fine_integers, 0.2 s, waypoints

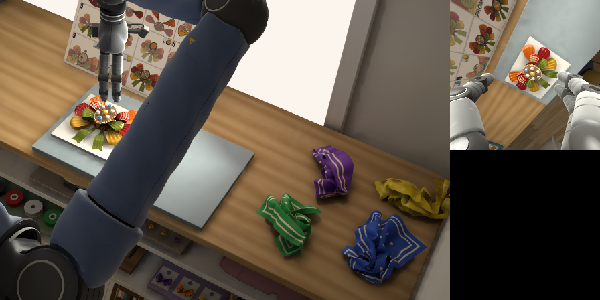R 716 84 175, 0 3 -100, -88 -47 -1, 125, tips 0 -75 177, 15 73 178, -15 73 178. Camera -436 -730 1416, 63 27 -73, 47 -88 8
71556,8382,17513,-26740,16056,193,12539,0,-7470,17658,1517,7335,17817,-1517,7304,17817

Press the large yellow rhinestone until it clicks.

70350,7530,18959,-26840,16107,216,12542,0,-7517,17685,1517,7363,17887,-1517,7292,17850
